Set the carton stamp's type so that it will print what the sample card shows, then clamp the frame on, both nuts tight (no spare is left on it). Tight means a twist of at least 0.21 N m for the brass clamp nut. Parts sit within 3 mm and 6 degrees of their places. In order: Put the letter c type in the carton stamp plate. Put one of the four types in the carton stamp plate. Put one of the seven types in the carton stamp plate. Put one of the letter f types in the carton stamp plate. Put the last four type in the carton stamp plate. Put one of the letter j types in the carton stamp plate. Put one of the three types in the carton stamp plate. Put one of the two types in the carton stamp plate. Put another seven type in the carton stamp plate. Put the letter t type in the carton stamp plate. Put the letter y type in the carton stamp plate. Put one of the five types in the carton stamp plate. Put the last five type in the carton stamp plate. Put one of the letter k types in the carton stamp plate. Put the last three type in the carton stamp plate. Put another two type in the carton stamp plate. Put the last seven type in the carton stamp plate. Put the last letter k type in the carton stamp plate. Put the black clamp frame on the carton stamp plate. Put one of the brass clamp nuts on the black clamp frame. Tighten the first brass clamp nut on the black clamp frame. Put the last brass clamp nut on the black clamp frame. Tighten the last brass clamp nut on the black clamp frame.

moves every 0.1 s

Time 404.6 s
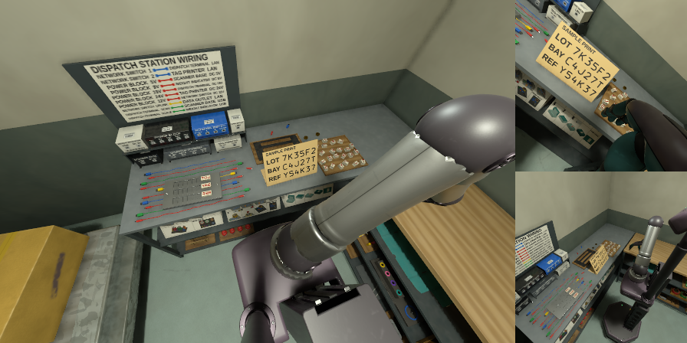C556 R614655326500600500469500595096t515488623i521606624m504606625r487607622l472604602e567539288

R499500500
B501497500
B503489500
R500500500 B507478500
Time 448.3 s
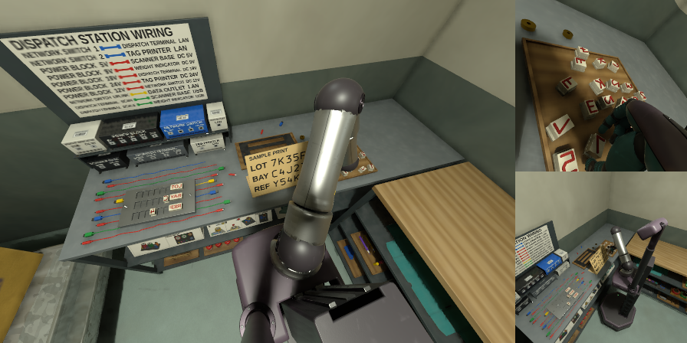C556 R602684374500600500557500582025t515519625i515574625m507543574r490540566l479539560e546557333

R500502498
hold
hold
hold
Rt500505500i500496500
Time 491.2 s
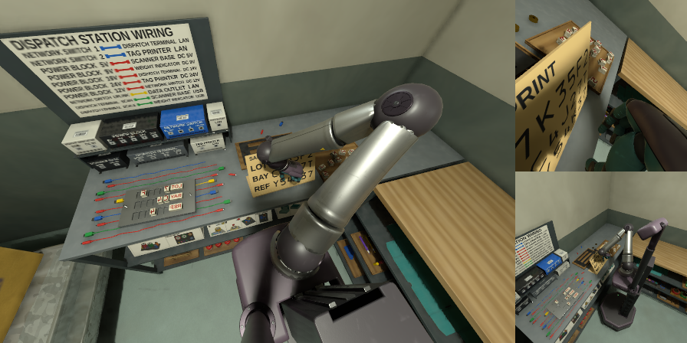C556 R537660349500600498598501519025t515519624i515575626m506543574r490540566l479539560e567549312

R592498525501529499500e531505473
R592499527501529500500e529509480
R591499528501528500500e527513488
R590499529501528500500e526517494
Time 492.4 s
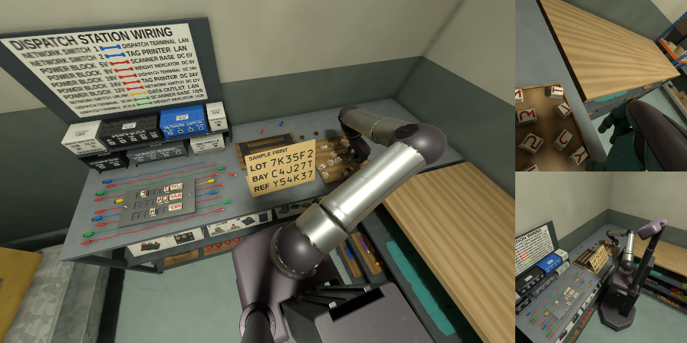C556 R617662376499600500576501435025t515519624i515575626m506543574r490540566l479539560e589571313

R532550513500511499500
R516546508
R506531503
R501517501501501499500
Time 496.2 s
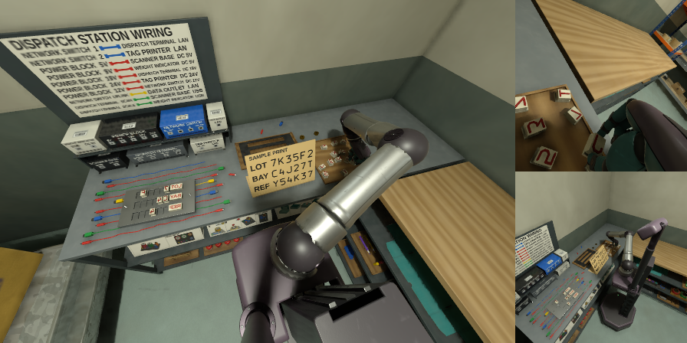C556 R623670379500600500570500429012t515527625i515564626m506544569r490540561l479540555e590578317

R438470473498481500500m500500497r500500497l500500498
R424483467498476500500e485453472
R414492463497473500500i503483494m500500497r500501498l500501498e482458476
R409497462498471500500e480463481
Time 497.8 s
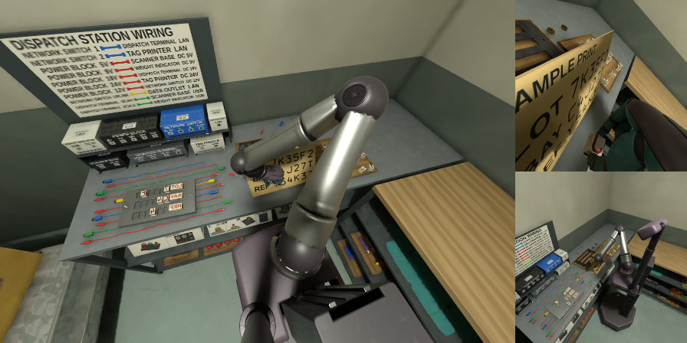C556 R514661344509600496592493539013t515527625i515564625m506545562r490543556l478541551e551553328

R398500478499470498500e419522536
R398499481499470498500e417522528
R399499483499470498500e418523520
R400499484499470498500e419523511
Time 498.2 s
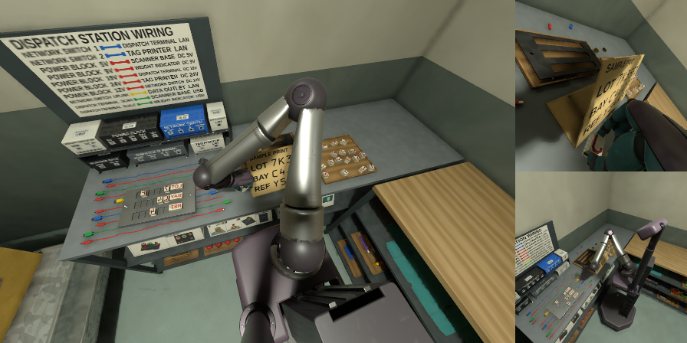C556 R483661339513599498575492566013t515527625i515564625m506545562r490543556l478541551e526560338

R399500484500470499500e421524504
R398500485500470499500e423524497
R398499487500470499500e427524492
R398499489501470498500e431524487
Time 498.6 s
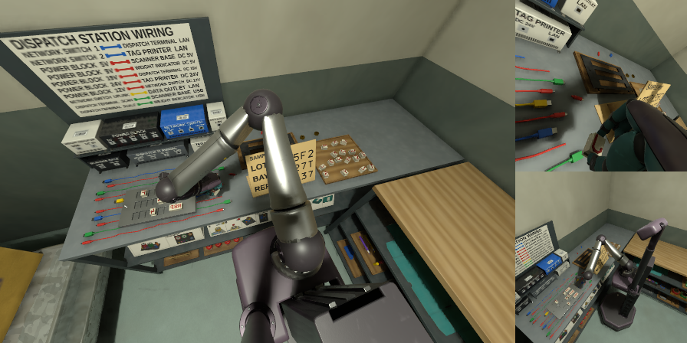C556 R452661335515599502550491586013t515527625i515564625m506545562r490543556l478541551e502567339

R398499492501470498500
R398499494501470499500
R399499495501470499500
R400500495502469499500
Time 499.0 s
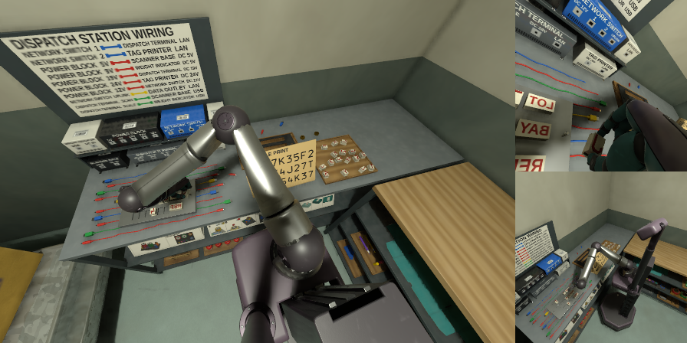C556 R421661333516598507521490597013t515527625i515564625m506545562r490543556l478541551e483574333

R402502496502470499500
R406506497502471500500
R419519500502475500500
R436533502502480501500
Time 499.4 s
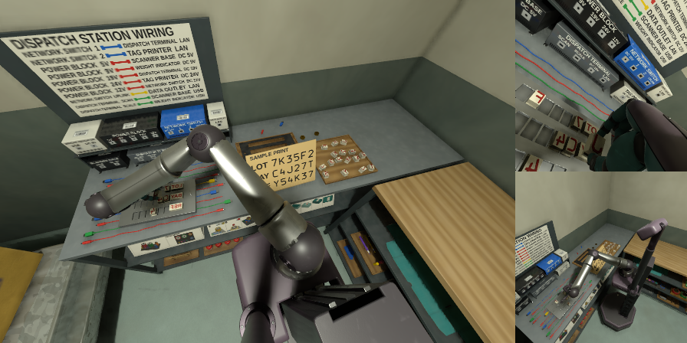C556 R395662332515598512494489599013t515527625i515564625m506545562r490543556l478541551e468583325

R459540503502486501500
R477539503e484533495
R491528502
hold
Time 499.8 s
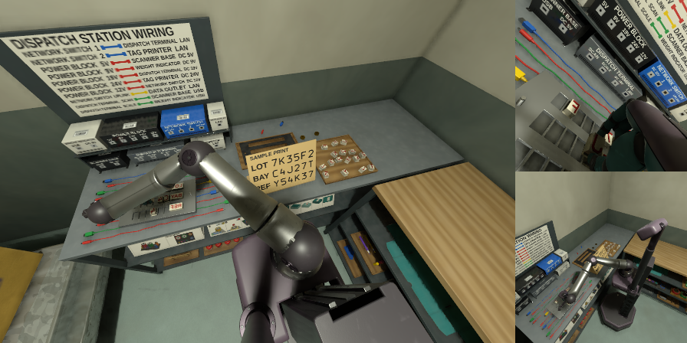C556 R381673333514598515480488597013t515527625i515564625m506545562r490543556l478541551e461593322

R500506501
hold
hold
hold
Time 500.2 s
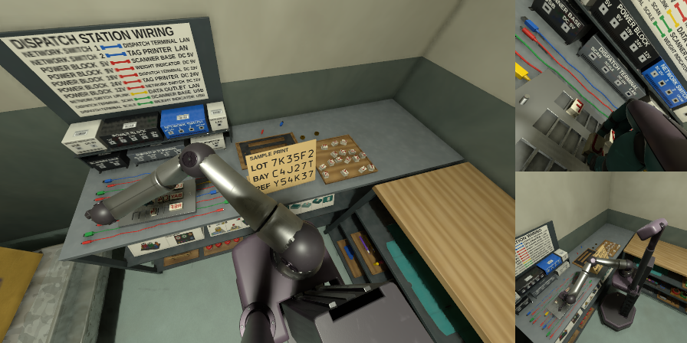C556 R380676333513598516479487597013t515527625i515564625m506545562r490543556l478541551e461594322

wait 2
R502498500
R503498500
hold
R503499500
hold
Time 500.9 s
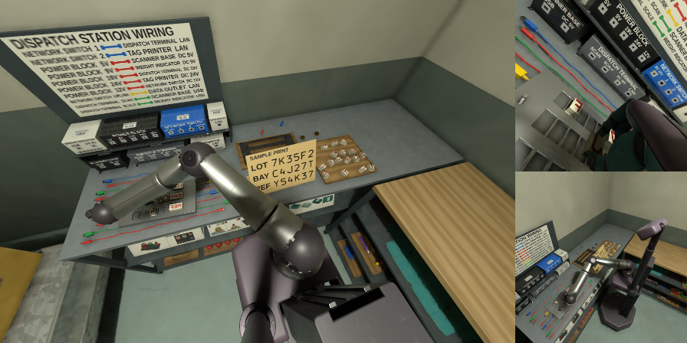C556 R381676333513598516479487597013t515527625i515564625m506545562r490543556l478541551e461594322

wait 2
R502503500
R502508501
R502512502
R501512502500500501500
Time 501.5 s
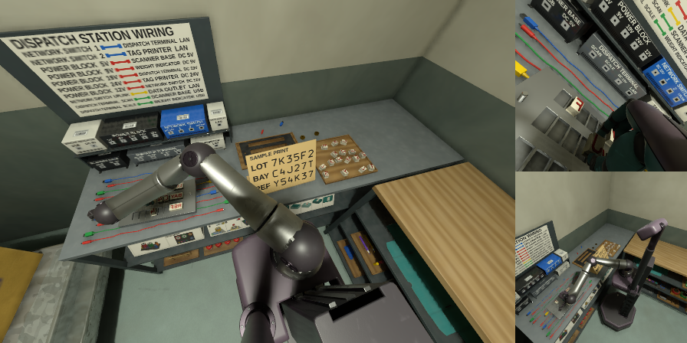C556 R381678334513598516479487597013t515527625i515564625m506545562r490543556l478541551e461595323

R501510501
R500507500
R499505497
R498503495
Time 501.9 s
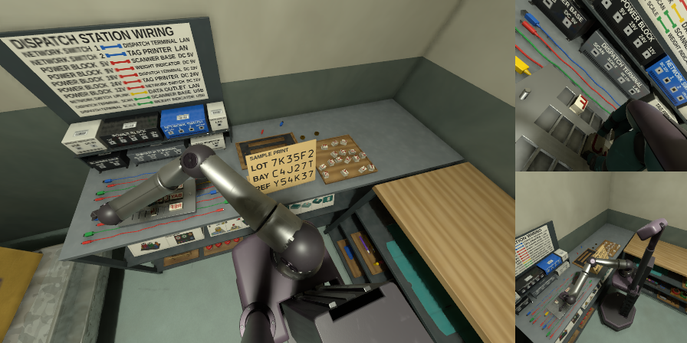C556 R381681334512598516479487597013t515527625i515564625m506545562r490543556l478541551e461596322

R499502495496500503500
R501502498493500506500
R503504502488500509500
R505506504486500511500
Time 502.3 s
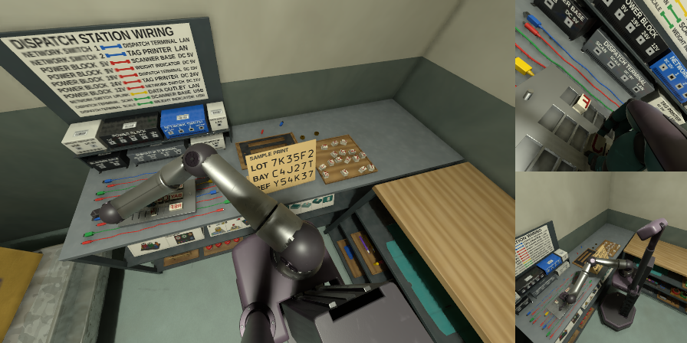C556 R380682334509599512480490597012t514527624i515564625m506545562r490543556l478541551e462596325

R504506503488500509500
hold
hold
hold
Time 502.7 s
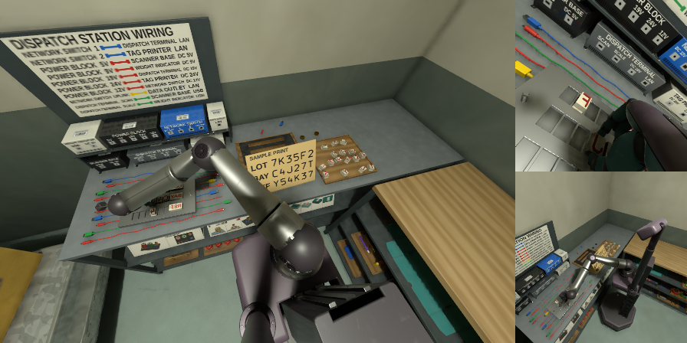C556 R380683334500600501480499598012t514527624i515564625m506545562r490543556l478541551e467596330

hold
hold
R501501499t501509498i501491498
R501500499t500501500i500500501
Rt500498500i500502500
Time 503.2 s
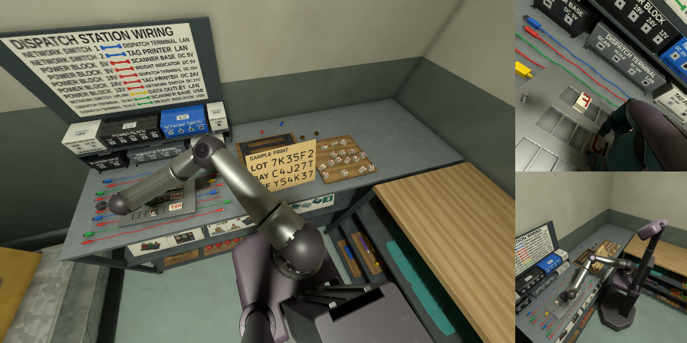C556 R381683334500600500480500598014t514526625i515565626m506545562r490543556l478541551e467596330

R501498499t500496500i500504500
R501488500t500495499i500506499m500500502r500499502l500499501
R502473500t501496500i500506500m500499507r500497503l501497503
R504454500t501499500m500499509r500498506l500498505
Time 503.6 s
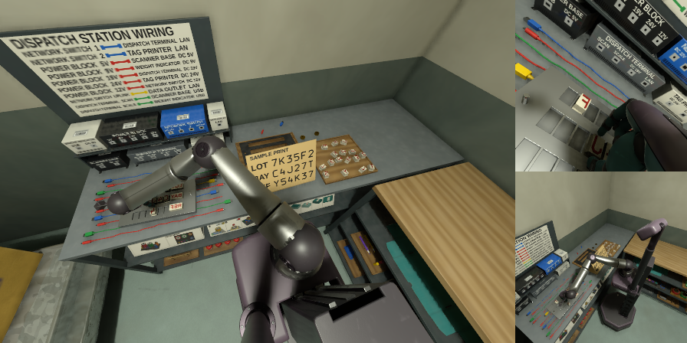C556 R381681334500600500480500598021t514521624i515571625m506544565r490541558l478540552e468594330

R508440500500501500500i500501500m500499507r500499504l500499503
R522433500500503500500i500499500m500500505l500500502
R539430501500506500500m500500502r500500502l501500502
R562430503500510500500m500500502e551448513
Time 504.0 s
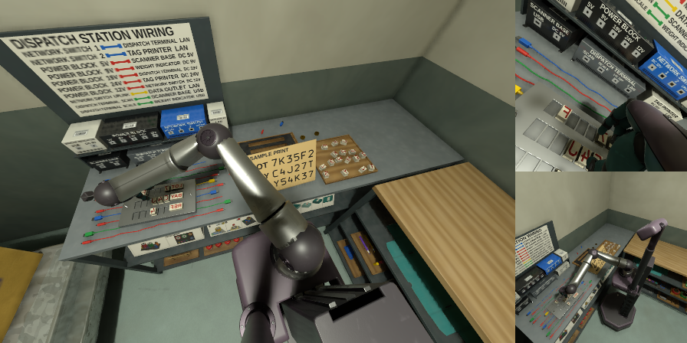C556 R385662334499600500483500598021t515522624i515572625m506543573r490540562l478539556e475583331

R580433505500513500500r500500502l501500502
R592449506500515500500r500500502l500500502
R597467505500516499500r500500502
R598484506500517499500r500500502e568464506
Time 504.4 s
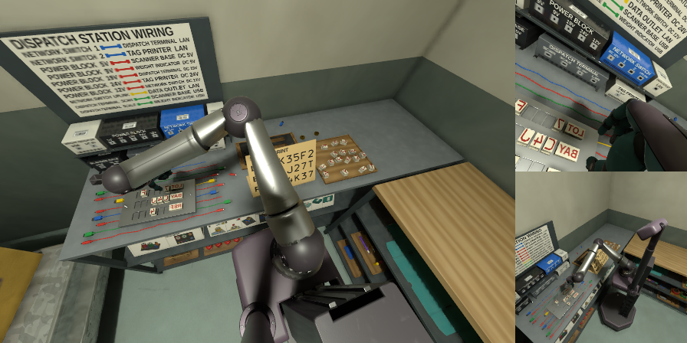C556 R410645336498600500496500600021t515522624i515571625m506543574r490540565l479539559e494566335

R597492507500517499500l500500501e568469502
R598496508500517499500e569472498
R599498509500517499500e572473493
R601500510500517499500e575475487
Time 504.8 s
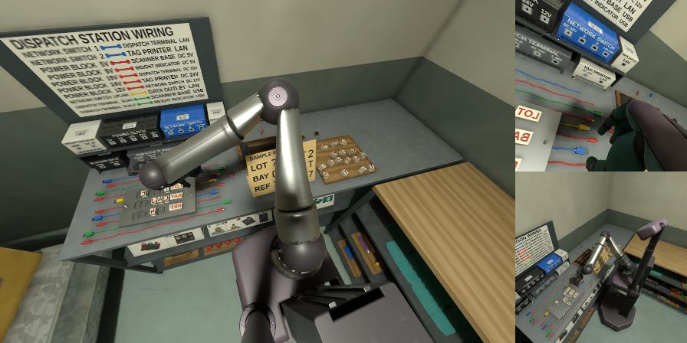C556 R439643338498600501514499599021t515522624i515571625m506543574r490540566l478539560e516557334

R602500512500517499500e579477481
R602501514500517499500e581480475
R601500515499517499500e582483469
R600500515499517499500e582488463
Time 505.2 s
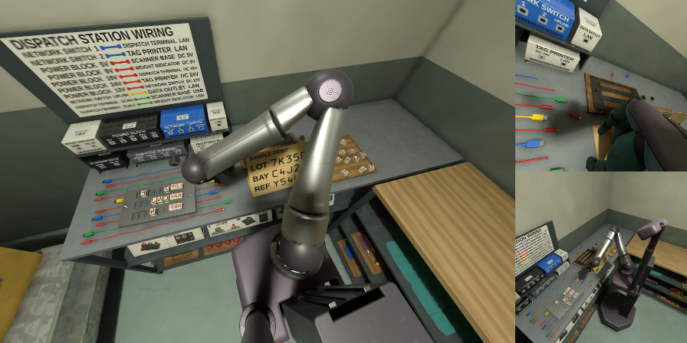C556 R469643342499600501531499595021t515522624i515571625m506543574r490540566l478539560e540550328

R598500515499517499500e581492457
R597500516500517499500e580499452
R597500518500517499500e577504447
R597500520500517499500e574509443
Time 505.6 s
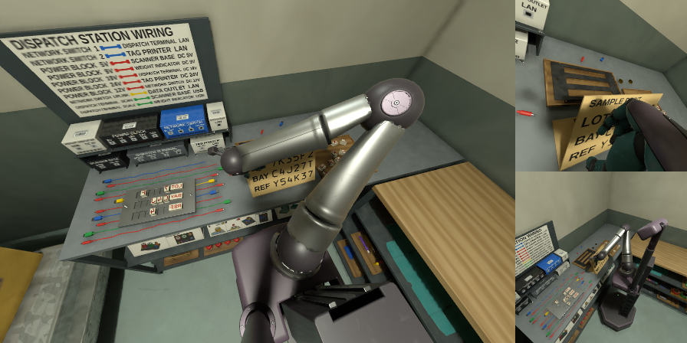C556 R498643347499600500547500588021t515522624i515571625m506543574r490540566l478539560e565549314

R597500522500517500500e568513440
R597500523500517500500e560515439
R597499525501517499500e552517440
R597499526501517499500e541517443
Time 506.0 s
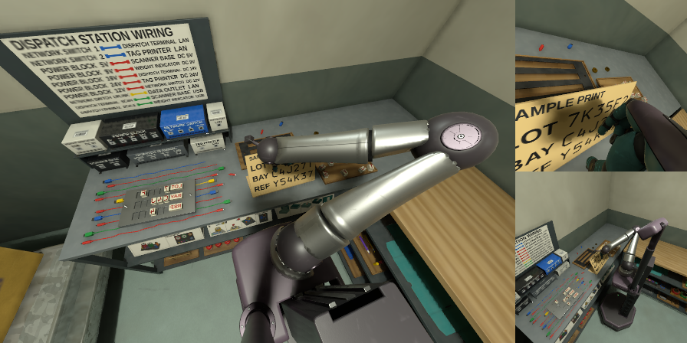C556 R527643354499600500562501578021t515522624i515571625m506543574r490540566l478539560e584553296

R597499527501517499500e533517449
R596499528500517499500
R594499529500517499500
R594500530500517499500e517515478
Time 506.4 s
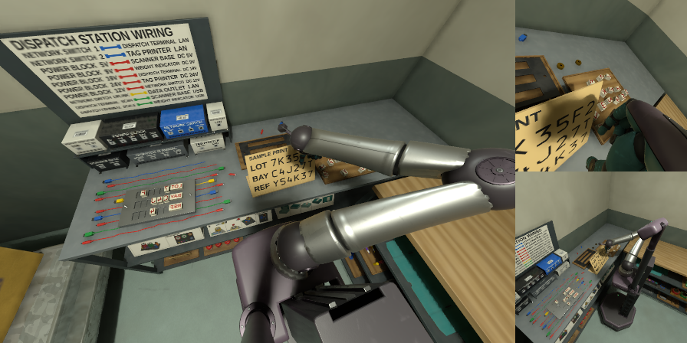C556 R556643362499600500575501566021t515522624i515571625m506543574r490540566l478539560e593558282

R594500530501517499500e515516486
R594500532501516499500e514518495
R594499535501516499500e513518504
R591498536500517499500e511519513
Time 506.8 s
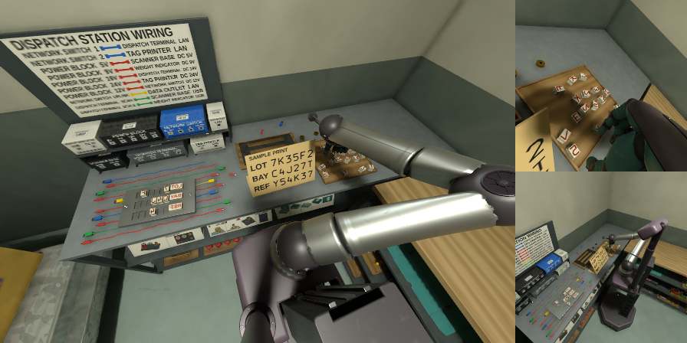C556 R585643372500600500585500553021t515522624i515571625m506543574r490540566l478539560e598564278

R589500538500517499500e511522521
R587512539500517499500e512529530
R587527541500517499500e513538539
R585547540500516499500
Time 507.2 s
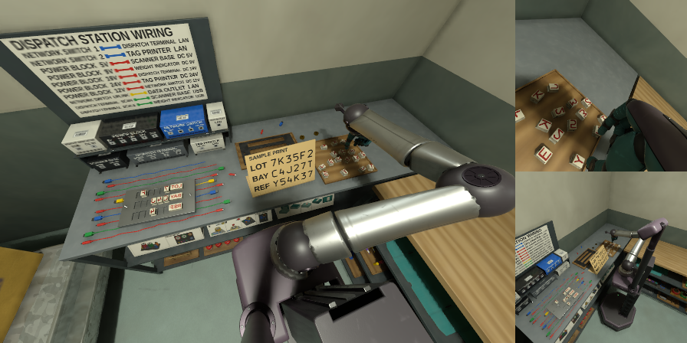C556 R612645383499600500593501537021t515522624i515571625m506543574r490540566l478539560e602572286

R580562539501516499500
R568571533501513499500
R553573526501510499500
R534564517e503548530
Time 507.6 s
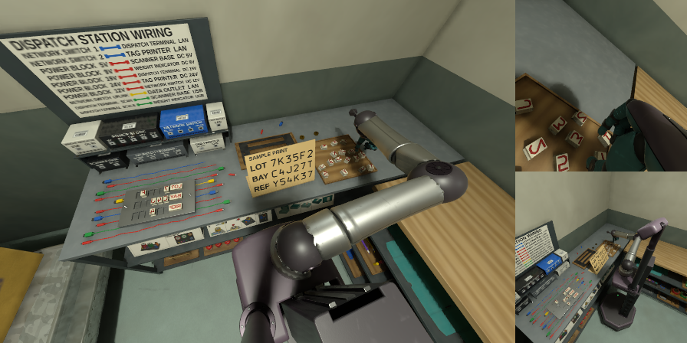C556 R635665393499600500597501523021t515522624i515571625m506543574r490540566l478539560e604588299

R518550510500504498500
R506532505
hold
hold
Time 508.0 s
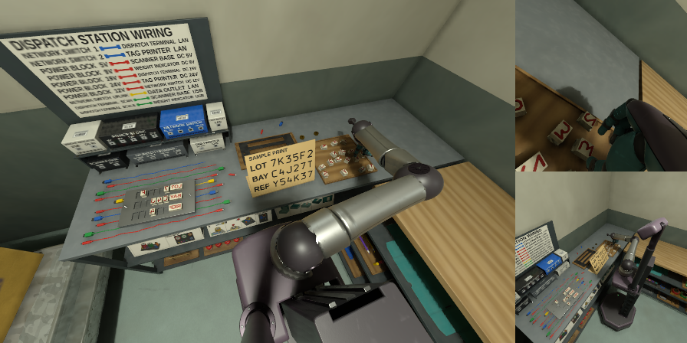C556 R640678396500600500598500519021t515522624i515571625m506543574r490540566l478539560e605597304

hold
hold
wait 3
R498499499
R497499499
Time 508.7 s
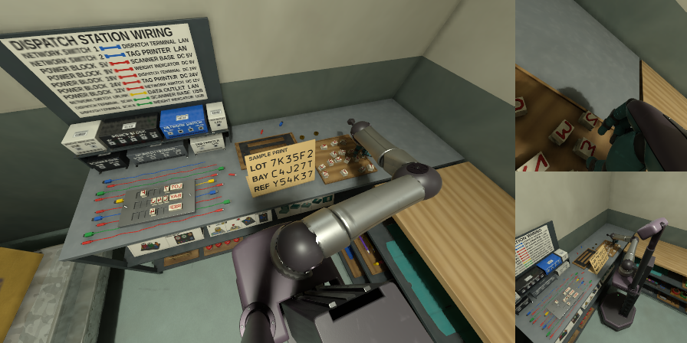C556 R640678396500600500598500519021t515522624i515571625m506543574r490540566l478539560e605597304

hold
hold
hold
R500506499
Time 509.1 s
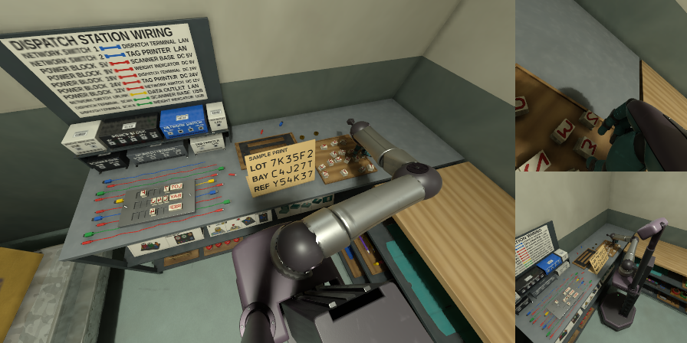C556 R639678396500600500598500519021t515522624i515571625m506543574r490540566l478539560e605597304

R500513498
R500517498
R500516498
R499511499
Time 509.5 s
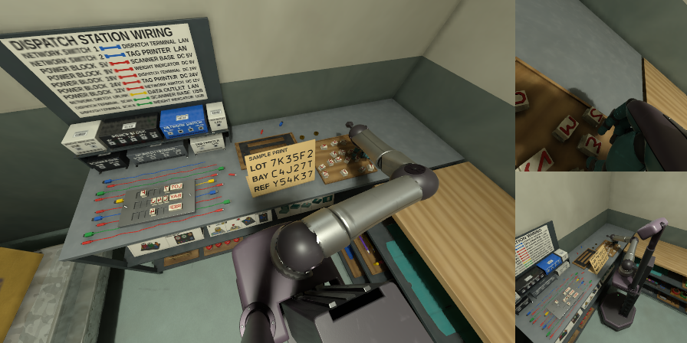C556 R640683396500600500598500519021t515522624i515571625m506543574r490540566l478539560e605599305

R499506499
hold
hold
hold
R499500499t500505500i500495500
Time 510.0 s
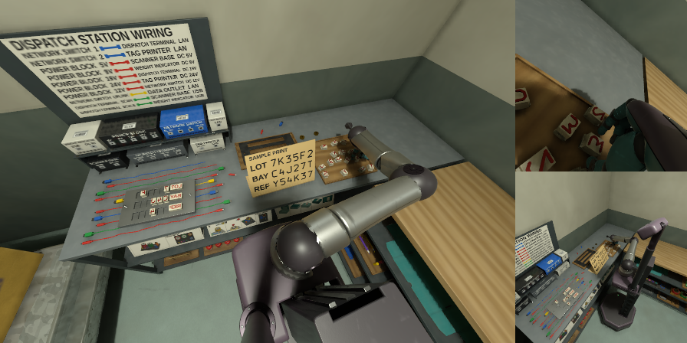C556 R639684396500600500598500519020t515522624i515571626m506543574r490540566l478539560e605600305

hold
R499501499t500505500i500494500
Rt500504500i500494500
Rt500504500i500494500
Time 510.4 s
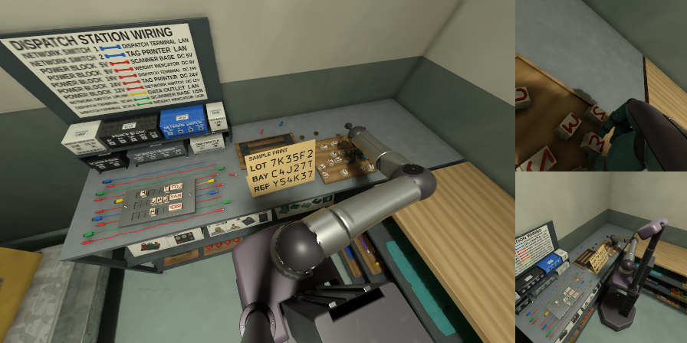C556 R639685396500600500598500519011t515528624i515565626m506543574r490540566l478539560e605600305

Rt500504500i500494500
Rt500501499i500497499
Rt501507498i502492497m500500499r500500499l501501499
Rt501514496i502486495m500500497r500500497l501500497
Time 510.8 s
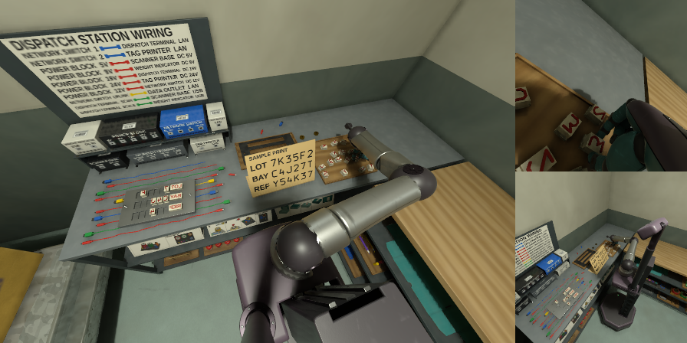C556 R639685396500600500598500519009t515528624i516561625m506543573r490540565l479539559e605600305

Rt502518495i503484494l501500497
Rm500500497r500500497l501500497
Ri503484495m500500497r500500497l501500497
R499497499m500500497r500500497
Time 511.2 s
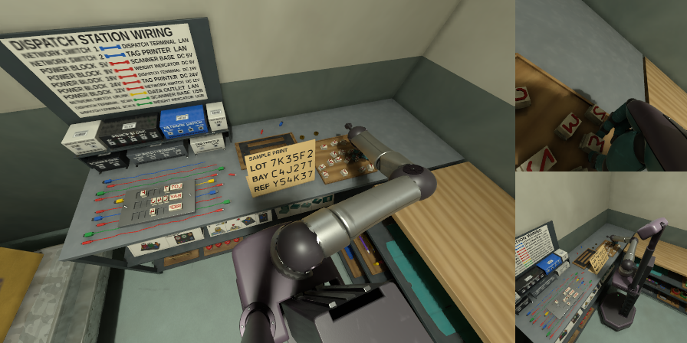C556 R639685396500600500598500519008t515530624i516561625m507543569r490540561l480539555e605600305

R499485499m500500497r500500497l500500498
R499469499
R498451497m500500497r500501497l500501498e499475490
R494441494500502500500e498470487
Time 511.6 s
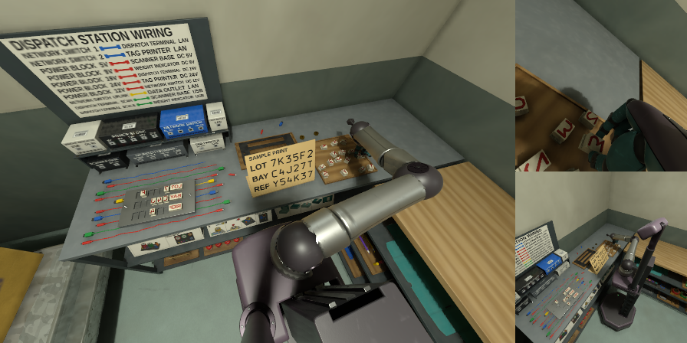C556 R639676396501600500598499519008t515530624i517561626m507543566r491541558l479540553e605596304

R483442485500506500500m500500497
R469451476500512500500m500501498r499501499l500501499
R452467463499519500500
R440481452499524499500
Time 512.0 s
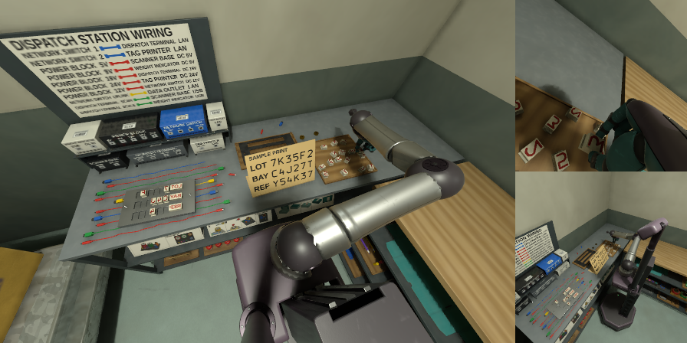C556 R630662389500600500600500506008t515530624i517561626m507544564r490542557l479541552e603585300

R431492446498528499500t503517495m500501499r500501499l500501499e492474492
R427498443498530499500e492480498
R423501444498531499500e492486504
R420501444497532499500e491488509
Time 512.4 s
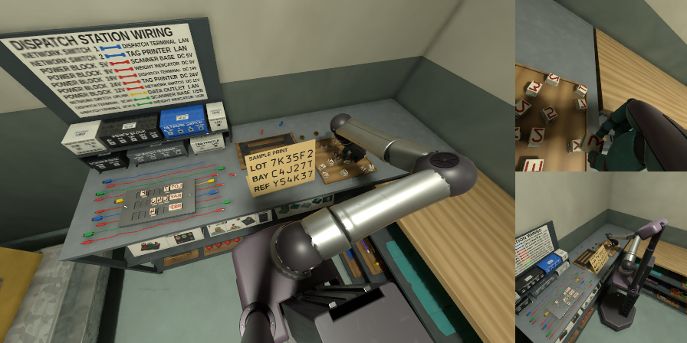C556 R608661373501600499597498476009t516530624i517561626m507545563r490542556l478542551e601578298

R417501447497532499500e483482517
R415499450497532499500e473472523
R415499452497532499500e468470527
R414499454497532499500e464470529
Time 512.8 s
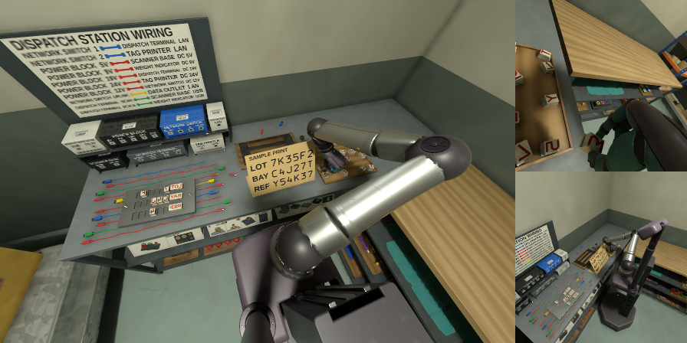C556 R582661358502600497584497446009t516530624i517561626m507545563r490542556l478542551e595571303

R414499456497532500500e465475528
R413499458497532500500
R411499461497532501500
R409499464497532501500
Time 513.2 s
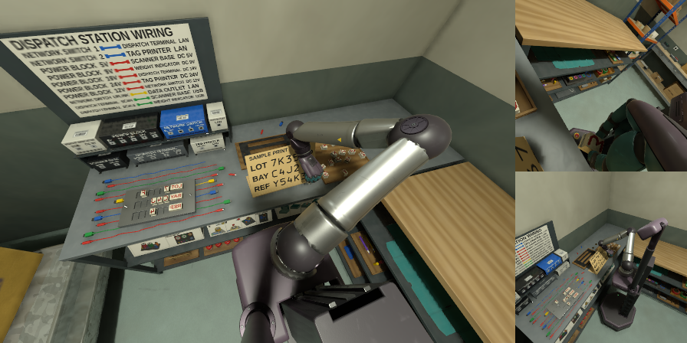C556 R556661346501600495562495422009t516530624i517561626m507545563r490542556l478542551e585564312

R408499467497532501500
R407500469497532501500e480512533
R406500471497532502500e481516533
R405500474497532502500e479517533
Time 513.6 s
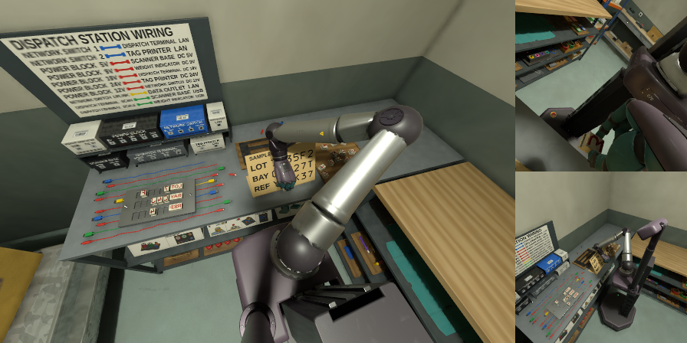C556 R528661338498600493533494406009t516530624i517561626m507545563r490542556l478542551e578566321

R404500477497532502500e474514533
R403500480497532502500e474520535
R402500484498532502500e481537538
R402499487498532503500e487555541
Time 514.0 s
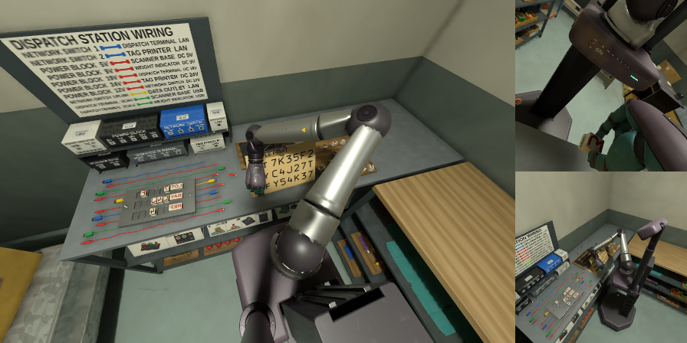C556 R499661333495600492501492400009t516530624i517561626m507545563r490542556l478542551e571571332

R402497491498532503500e485560540
R402497494498532503500e476555538
R401498497499532503500e467550535
R401499499499532503500e458539531
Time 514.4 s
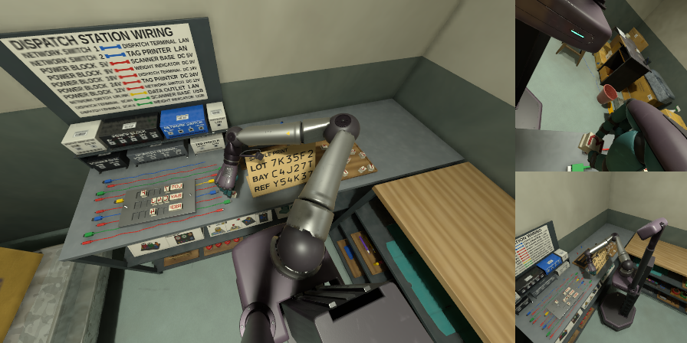C556 R469661331490599494470491405009t516530624i517561626m507545563r490542556l478542551e564588344

R401499501499533504500e451523525
R402499503499533504500
R402500506499533504500
R402500510500532504500
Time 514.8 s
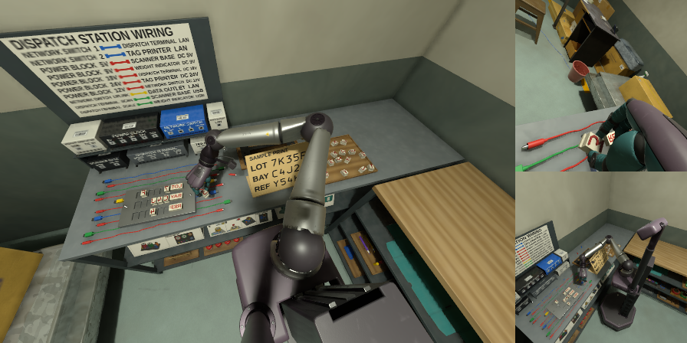C556 R440661333486599496440489421009t516530624i517561626m507545563r490542556l478542551e548592351

R402499514500532504500
R403498516500532503500
R404498518501532503500
R405499519501532504500
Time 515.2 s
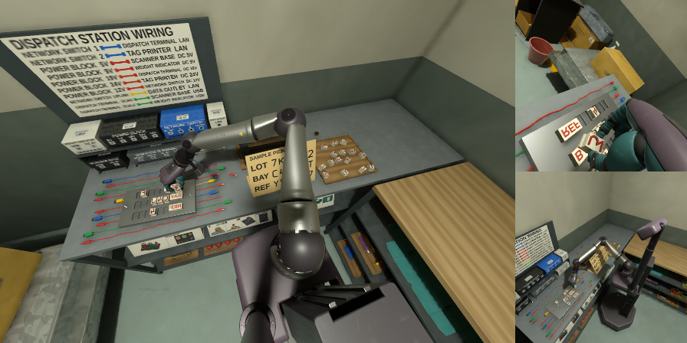C556 R414661338485599500420488441009t516530624i517561626m507545563r490542556l478542551e527588353

R407501520502531504500
R411506521502530504500t503517495r500501500
R425520518502526503500
R441534515501520503500
